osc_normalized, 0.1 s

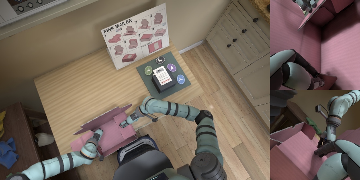R 346 -56 960, -2 26 -97, -4 97 26, 81, tips 13 -11 103, 18 86 105, 4 90 105. L 371 135 920, 17 14 -98, -64 76 0, 0, tips 13 -33 104, 14 -41 105, 5 -38 53. Base. Camera 262 -54 1940, 24 -12 -96, -45 -89 0

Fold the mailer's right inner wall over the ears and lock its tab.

[0.000, -0.003, 0.012, 0.013, -0.001, -0.001, -1.00, 0.000, 0.000, 0.000, 0.000, 0.000, 0.000, -0.003, -0.006, 0.003, 0.000, -0.001, 0.006, 0.000, 0.000, 0.000, 1.00, 0.000, 0.000, 0.000, 0.000, 0.000, 0.000, 0.000, 0.000, 0.000, 0.000, 0.000, 0.000]
